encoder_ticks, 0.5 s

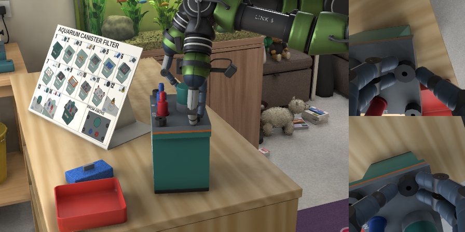R joints -13 19 85 -9 -71 -158, 640 -103 214, -11 8 -99, -98 13 12, 21, tips 0 -19 144, 12 19 145, -12 19 146. L joints -20 24 77 -34 -102 -85, 625 75 210, 2 -14 -99, 18 98 -13, 21, tips 0 19 144, 12 -19 146, -12 -20 146. Torso joints 845. Base. Camera 666 1128 672, 0 -92 -40, -100 0 -2
1902,2267,3016,1945,1238,251,21,0,-19,144,12,19,145,-12,19,146,1818,2326,2920,1665,891,1077,21,0,19,144,12,-19,146,-12,-20,146,845,0,0,2048

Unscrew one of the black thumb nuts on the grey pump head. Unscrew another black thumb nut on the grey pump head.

1858,2316,2941,1675,968,947,33,0,-25,145,12,24,146,-12,25,146,1852,2266,3009,1857,1207,410,33,0,26,145,12,-25,146,-12,-24,147,845,0,0,2048
